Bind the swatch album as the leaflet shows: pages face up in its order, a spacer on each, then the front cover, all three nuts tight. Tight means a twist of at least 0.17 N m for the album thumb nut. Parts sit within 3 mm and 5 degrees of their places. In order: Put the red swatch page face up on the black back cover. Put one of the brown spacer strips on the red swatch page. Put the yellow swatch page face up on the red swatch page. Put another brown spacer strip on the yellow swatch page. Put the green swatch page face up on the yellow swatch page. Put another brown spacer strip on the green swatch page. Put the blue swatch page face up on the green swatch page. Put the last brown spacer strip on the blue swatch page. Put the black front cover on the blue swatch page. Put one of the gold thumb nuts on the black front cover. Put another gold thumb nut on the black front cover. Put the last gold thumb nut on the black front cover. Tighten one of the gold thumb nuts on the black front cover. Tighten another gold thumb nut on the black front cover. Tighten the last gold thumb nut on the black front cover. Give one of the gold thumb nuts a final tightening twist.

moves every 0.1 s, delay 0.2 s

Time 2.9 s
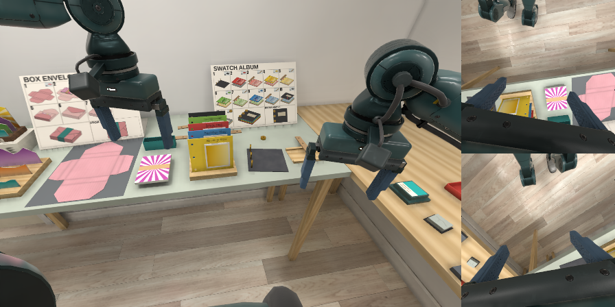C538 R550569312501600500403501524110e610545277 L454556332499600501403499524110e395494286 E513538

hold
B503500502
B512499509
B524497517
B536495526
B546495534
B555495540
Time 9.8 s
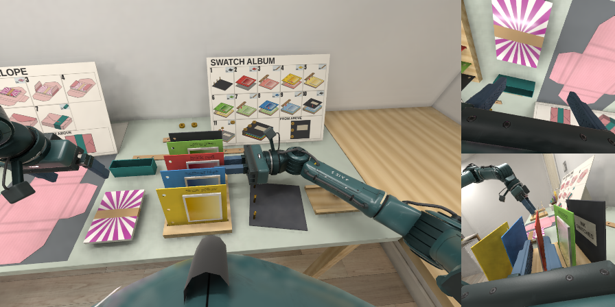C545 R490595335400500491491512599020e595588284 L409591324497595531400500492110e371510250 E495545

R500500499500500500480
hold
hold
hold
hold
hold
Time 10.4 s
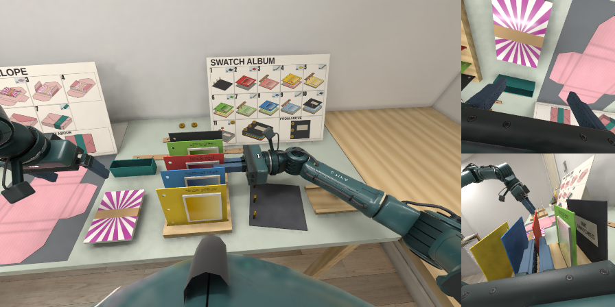C545 R490595335400500491491512599005e595588284 L409591324497595531400500492110e371510250 E495545

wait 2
R500496501
R500491502
R502482503
R506476503
R518475504
R531479505e522484495
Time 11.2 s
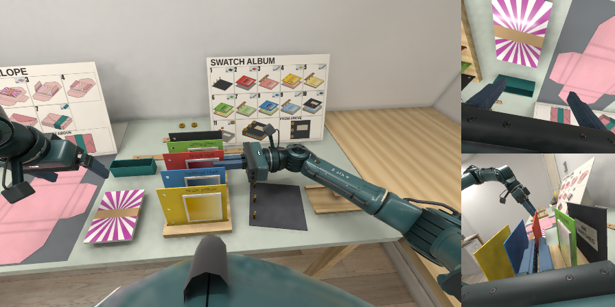C545 R490591335400500491491512599005e596587285 L409591324497595531400500492110e371510250 E495545

R544485506e526483490
R551491507
R554497506499500500500
R554500504498501500500
R549503501493502500500
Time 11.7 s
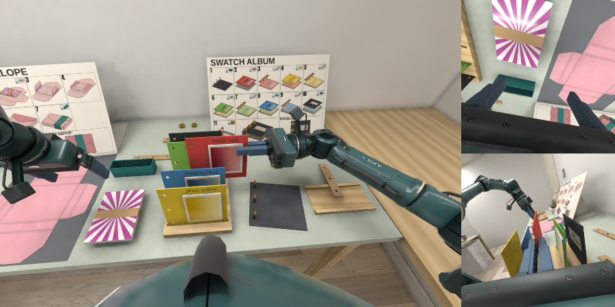C545 R508582338400500492492512599005e607579282 L409592324497595531400500492110e371511250 E495545

R541506499486503499500
R530509496477504497500
R522511494470506496500
R516513492466507496500
R514515491464508496500
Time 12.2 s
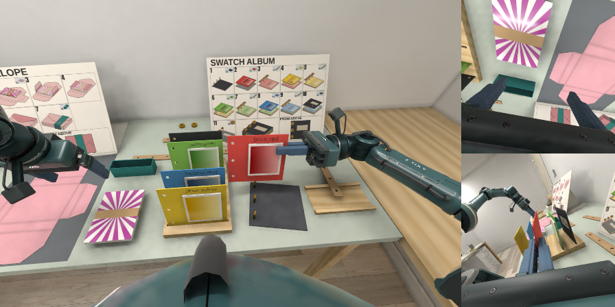C545 R531584338400501496497531595005e617573272 L409592324497595531400500492110e371511250 E495545

R513516490463508496500
R514515491463508495500
R514515491462507495500
R513515490463507495500
R512516490465507496500
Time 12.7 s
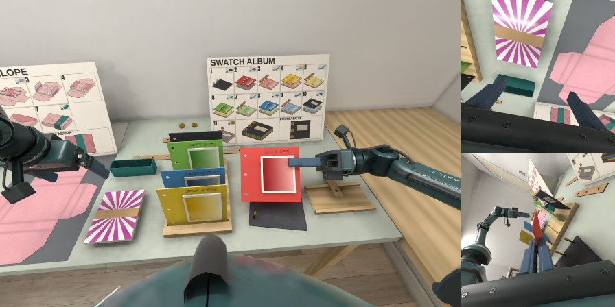C545 R539591333401509507512582556005e625564265 L409592324497595531400500492110e371511250 E495545

R511516491469507496500
R508516495478505497500
R504515497488502499500
R501513499
R500509500499500500500
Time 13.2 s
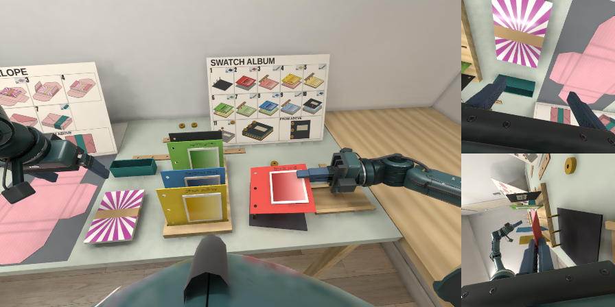C545 R545599328403521510521598502005e628558261 L409592324497595531400500492110e371511250 E495545

R500504500
hold
hold
hold
R500502499
R501504499500501501500
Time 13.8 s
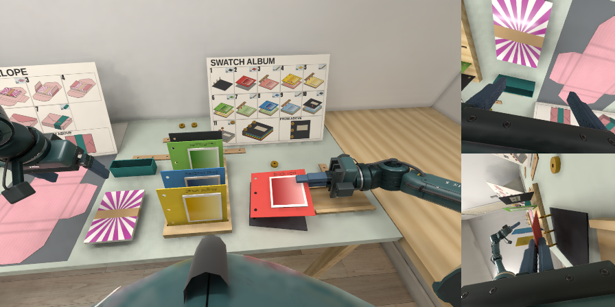C545 R545603328403522510522598497005e627559262 L409592324497595531400500492110e371511250 E495545

R500506499
R500507499e499500503
R500506500
R500505500
hold
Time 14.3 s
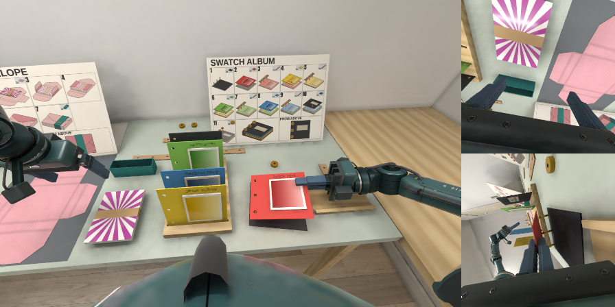C545 R545605328403521511521598497005e627560262 L409592324497595531400500492110e371511250 E495545

hold
hold
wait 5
R500500500500500499500
R499501500500500497500
R498503500499500495500
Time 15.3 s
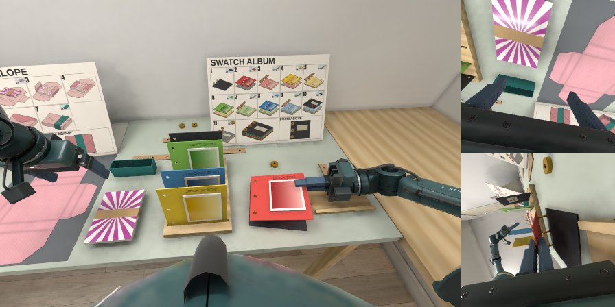C545 R545606328403521511521598497005e627560262 L409592324497595531400500492110e371511250 E495545

R498505500499500493500
R499505500500500493500
R499503500500500494515
R500502500500500497505
R500501501500500499520
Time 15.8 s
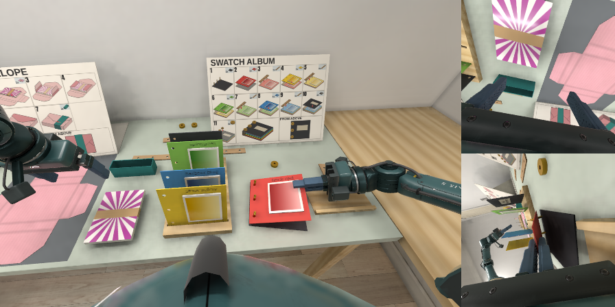C545 R544608328405531510531595497005e627559263 L409592324497595531400500492110e371510250 E495545

hold
R499500500
hold
hold
hold
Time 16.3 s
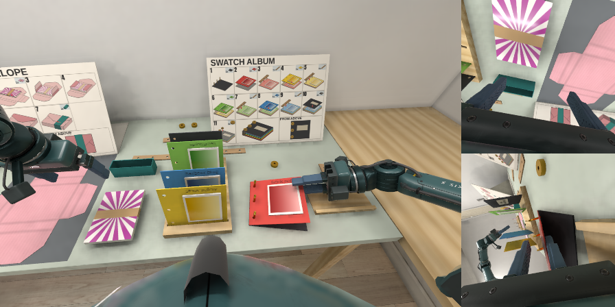C545 R544608328406532510532595497030e627558263 L409592324497595531400500492110e371510250 E495545

R500500500500500500521
hold
R499500500
hold
R499500500500500500515
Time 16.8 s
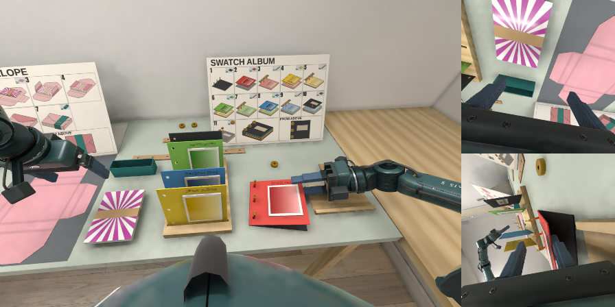C545 R544608328406532510532595497049e627558263 L409592324497595531400500492110e371510250 E495545

hold
hold
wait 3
R504500499
R510500499
R518497499
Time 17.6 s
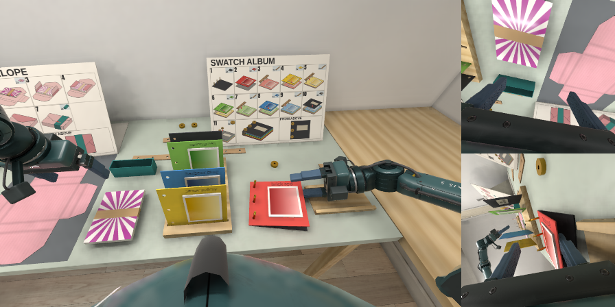C545 R544608328406532510532595497066e627558263 L409592324497595531400500492110e371511250 E495545

R524493498500500499468
R527487500501501493500
R527484503502501486500
R524491508503502475500
R523502512504503466500
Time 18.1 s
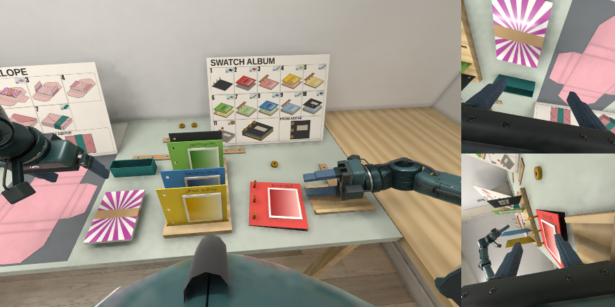C545 R554604327408538511538592497049e631550258 L409592324497595531400500492110e371510250 E495545

R523505514506504461500
R524504516507504460500
R526504516507504459500
R528505518506505456500
R528505518506505458500
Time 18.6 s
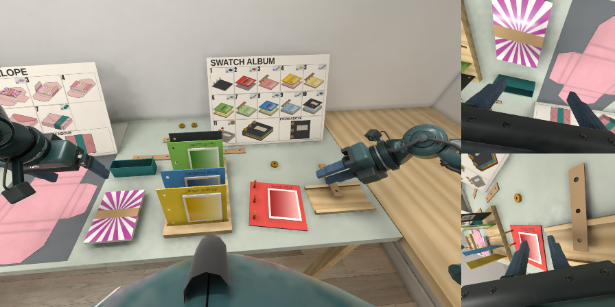C545 R565604332443580519581558500034e631545258 L409592324497595531400500492110e371510250 E495545

R522510514506504468500e489511525
R514516508504502480500e492506517
R506517502501501491500e496505508
R502514500
hold
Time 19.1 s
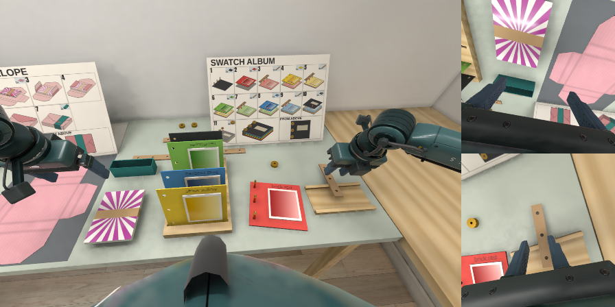C545 R577609340501595530600500496034e627550270 L409592324497595531400500492110e371510250 E495545

R500503500
hold
hold
R501505499
R502511498
R503513498
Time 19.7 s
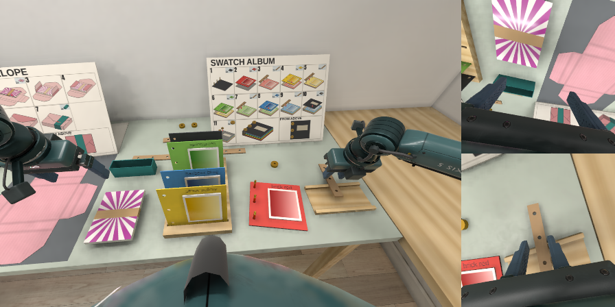C545 R577612340502595530600499496034e627551270 L409592324497595531400500492110e371511250 E495545

R501510499
R500506500
hold
R500501500500500500466
hold
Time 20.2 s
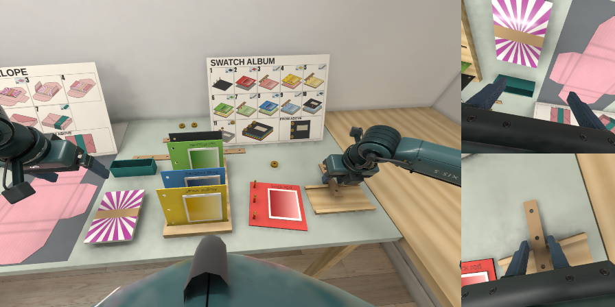C545 R577617339502595530600499496034e627552269 L409592324497595531400500492110e371511250 E495545

hold
hold
hold
hold
L500500500
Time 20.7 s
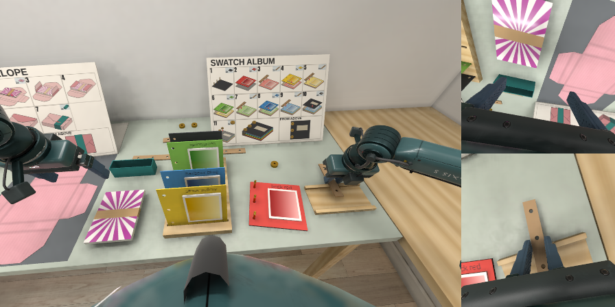C545 R578617339502595530600499496023e627552270 L409592324497595531400500492110e371511250 E495545

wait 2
R500493501
R497484501
R485478501501500500500
R468480500502501500500
R452486498503502500500
R442491496503502500500
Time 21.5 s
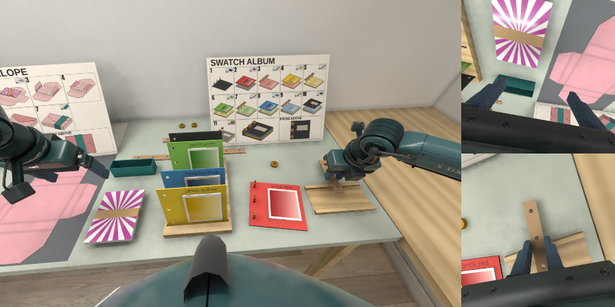C545 R575611339502595530600499496023e626551270 L409592324497595531400500492110e371511250 E495545

R437492492504502500500
R437492489504502500500e464517540
R439493483504501500500
R440494477503501501500
R444494471503502501500
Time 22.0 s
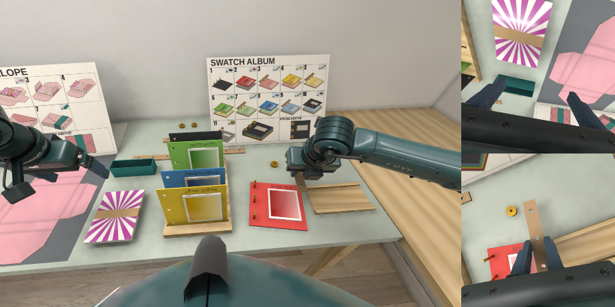C545 R543605336503593537600500492023e609561292 L409591324497595531400500492110e371511250 E495545

R450494469503502501500e455504529
R464500475503501500500e466492524
R478506484e478490516
R490510492e490497506
R497510497
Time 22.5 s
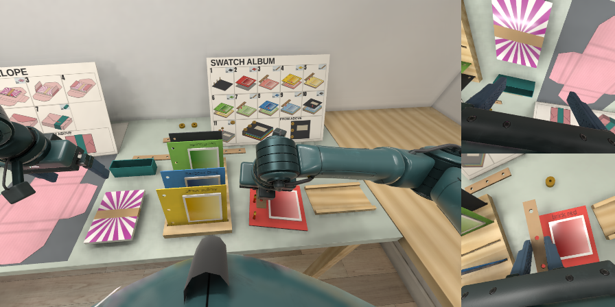C545 R518604322504591542599500490023e589563306 L409592324497595531400500492110e372511250 E495545

R500506499
hold
hold
R500502500
R501504499500501500500
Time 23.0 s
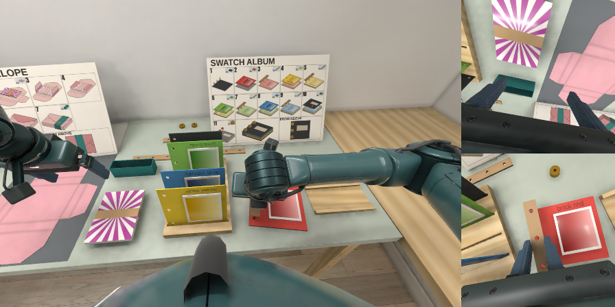C545 R516607321504591542599501490023e589564306 L409592324497595531400500492110e371511250 E495545

R502505499
R502506498501501499500
R501507499
R500508499500501500500
R501507499
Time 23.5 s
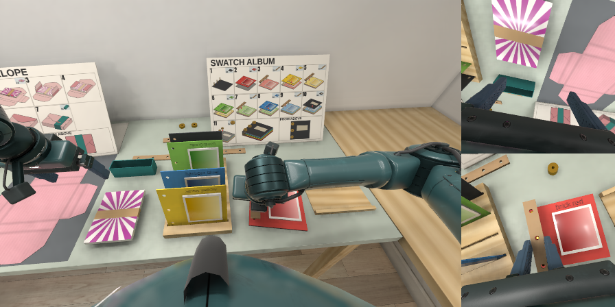C545 R517610320505590543599500489023e589565305 L409592324497595531400500492110e371511250 E495545

R501505499
hold
R500501500
hold
hold
R500502501
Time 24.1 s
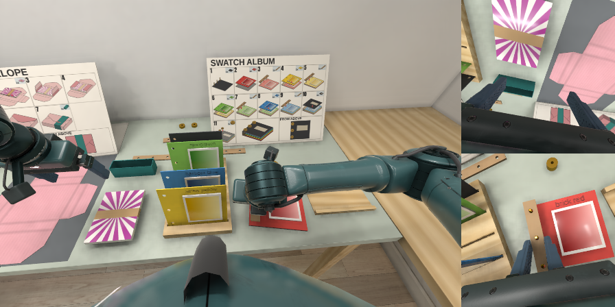C545 R517612320505591542599500488023e589566304 L409592324497595531400500492110e371511250 E495545

R499506501
R499511501
R499514500
R500513500
R500509500500500500514
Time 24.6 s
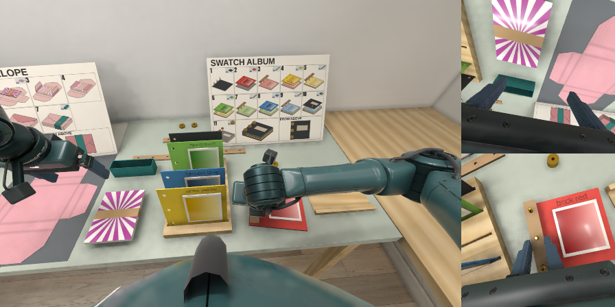C545 R517615321505591542599500488023e589567304 L409592324497595531400500492110e371511250 E495545

R500504500501500500511
hold
R500500500
hold
hold
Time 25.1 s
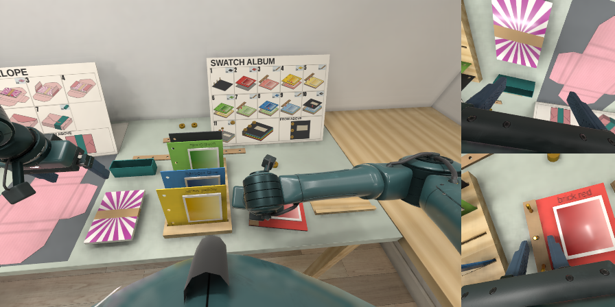C545 R517618320505590543599500488034e589569303 L409592324497595531400500492110e371511250 E495545

R500494499
R500487498500499500500
R500479496500498501500
R500474496500495502505
R498478496501485505500
R496483497502475509500
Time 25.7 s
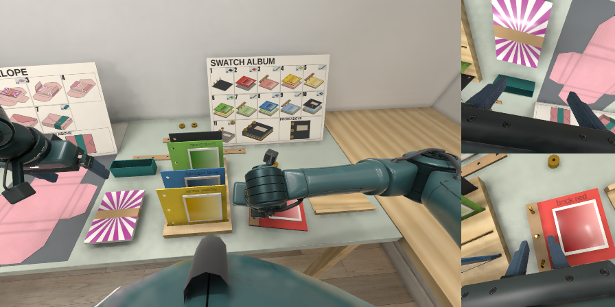C545 R517612319503590543599501490034e589567304 L409592324497595531400500492110e371511250 E495545

R494489497503468513497e545483477
R493491497504465514500e548482471
R494493495504462515500e546482465
R494493493503462515500e539483466
R496493494503464514500e529482472
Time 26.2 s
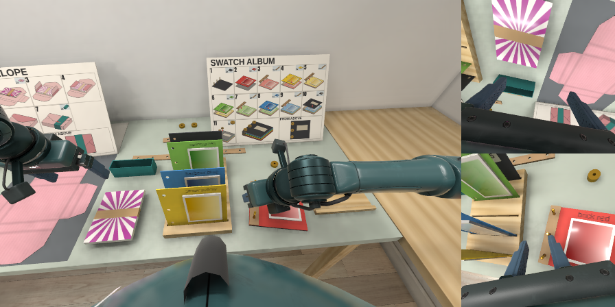C545 R514604317460584537586521546036e610557292 L409592324497595531400500492110e371511250 E495545

R496494494503467513500e520481481
R497494495503470512500
R498494495503472512500
R499493496503472511500
R499494494503470512500e498517497
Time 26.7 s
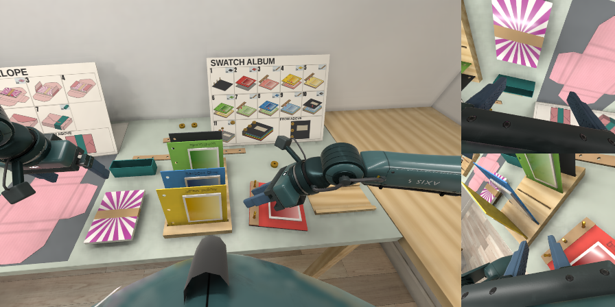C545 R513601315429570508541532585036e620550283 L409592324497595531400500492110e371511250 E495545

R499493492503467513500e493525501
R500493490504465514500
R501491491504463515500
R501492491504464516500
R501492492504466516500
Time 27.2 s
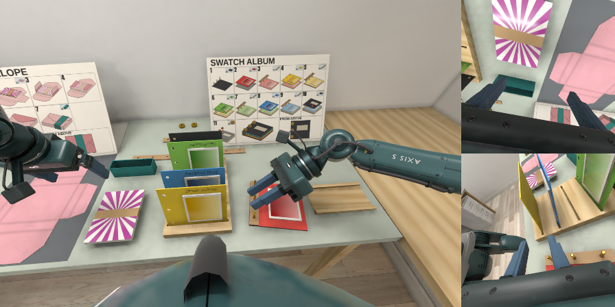C545 R513598312421555472487529595036e617557283 L409592324497595531400500492110e371511250 E495545

R499494493503476515500
R495496495501489515500
R490498497499503515500
R486499501496515515500
R484500503494523515500
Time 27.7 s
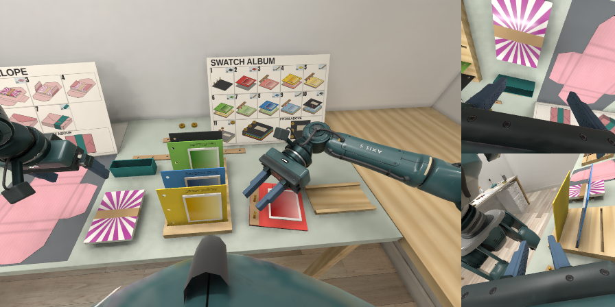C545 R512595309426536443444514582036e608566290 L409592324497595531400500492110e372511250 E495545

R484500504493527515500
R485500505494526514500
R487500505494523512500
R491500504495517510500
R494500502497512507500e502508487
